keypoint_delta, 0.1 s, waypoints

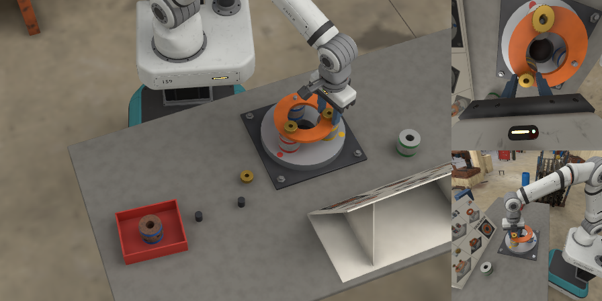R 219 1455 1093, 0 100 0, -63 0 77, 39. Camera 1559, -2 83 56, 100 2 0

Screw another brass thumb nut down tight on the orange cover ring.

R500500500522499547479500452
